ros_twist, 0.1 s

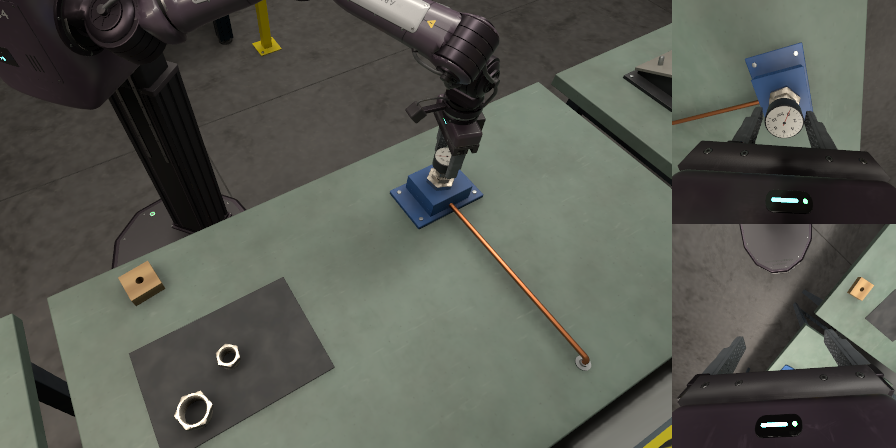R 375 24 1197, 0 0 -100, 0 100 0, 110. L -45 779 966, 0 0 -100, -86 -51 0, 58. Base. Camera 598 789 1642, -52 -20 -83, -35 94 0

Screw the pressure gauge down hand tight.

right_twist: {linear: {x: 0.000, y: 0.000, z: 0.000}, angular: {x: 0.00, y: 0.00, z: 0.00}}
right_gripper: {position: 0.110}
left_twist: {linear: {x: 0.000, y: 0.000, z: 0.000}, angular: {x: -0.01, y: 0.01, z: -0.03}}
left_gripper: {position: 0.018}
cmd_vel: {linear: {x: 0.000, y: 0.000}, angular: {z: 0.00}}
